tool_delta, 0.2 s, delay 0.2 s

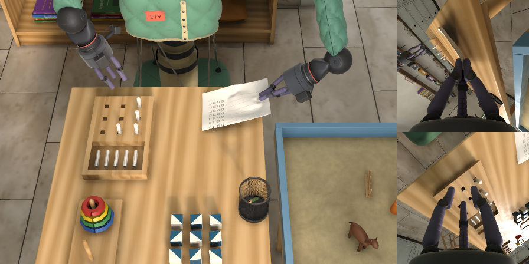R -281 1242 1184, 34 94 -1, 94 -34 -2, 37. L 153 1290 1144, -80 60 1, 60 80 -1, 4. Camera 1357, -2 79 62, 100 3 0

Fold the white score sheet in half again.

R500500500500500500500 L491443484458501500496
